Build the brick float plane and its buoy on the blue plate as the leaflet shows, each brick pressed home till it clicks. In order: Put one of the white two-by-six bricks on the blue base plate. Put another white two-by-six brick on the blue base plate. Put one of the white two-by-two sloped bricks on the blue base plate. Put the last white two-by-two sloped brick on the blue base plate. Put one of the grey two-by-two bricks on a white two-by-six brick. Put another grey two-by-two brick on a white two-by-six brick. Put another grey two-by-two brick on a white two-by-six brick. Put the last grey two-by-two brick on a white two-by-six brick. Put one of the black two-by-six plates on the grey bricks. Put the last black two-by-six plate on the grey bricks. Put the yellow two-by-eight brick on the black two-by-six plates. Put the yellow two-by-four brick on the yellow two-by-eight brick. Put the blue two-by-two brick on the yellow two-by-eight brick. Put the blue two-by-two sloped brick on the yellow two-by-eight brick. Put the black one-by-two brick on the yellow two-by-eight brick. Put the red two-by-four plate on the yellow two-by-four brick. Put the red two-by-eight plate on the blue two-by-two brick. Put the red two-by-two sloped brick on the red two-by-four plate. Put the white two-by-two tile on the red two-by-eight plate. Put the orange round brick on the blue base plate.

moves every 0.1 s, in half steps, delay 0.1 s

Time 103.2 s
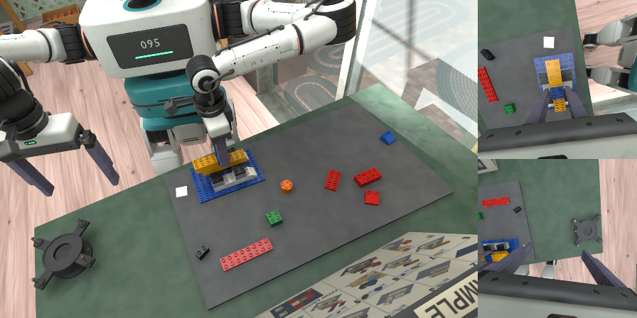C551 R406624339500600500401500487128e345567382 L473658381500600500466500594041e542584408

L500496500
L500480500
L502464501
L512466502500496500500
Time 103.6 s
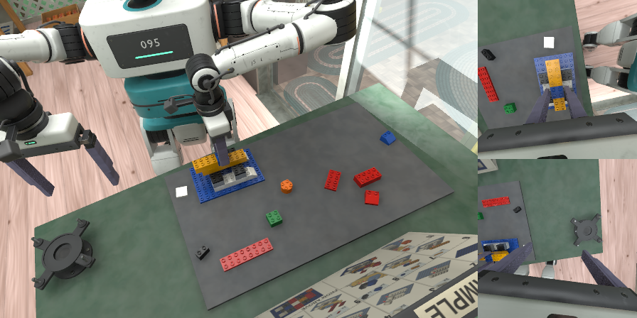C551 R406624339500600500401500487128e345567382 L473656381500600500466500594039e542583409

L529478505500488500500
L564490512502470501500e544500552
L600498521502456501500e564508583
L621500526500448500500
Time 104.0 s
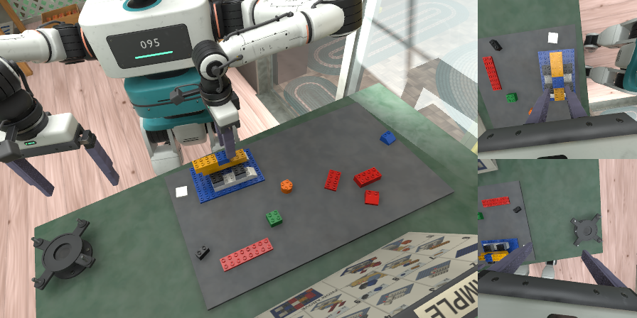C551 R406624339500600500401500487128e345567382 L480651382500600500455500589039e548581415

L627500527501444498500
L629500528501442498500
L630502529501442498509
L631502527501442498500
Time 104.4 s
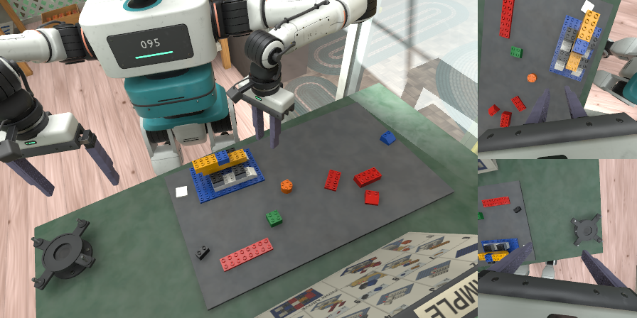C551 R406624339500600500401500487128e345567382 L507651387499600500423500564039e562588439

L632500525501442498500
L632500525501442498500
L631500527501442498500
L631500527502442496500
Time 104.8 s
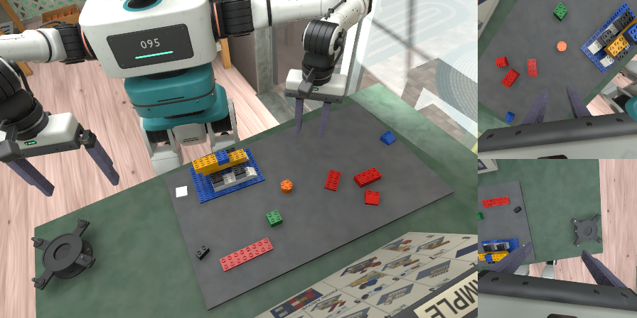C551 R406624339500600500401500487128e345567382 L532651392499600499405499530048e567598461

L632504525502442496500
L634520526501442498500
L633538528501442498500
Re500500500 L630562526502442496500e496516520
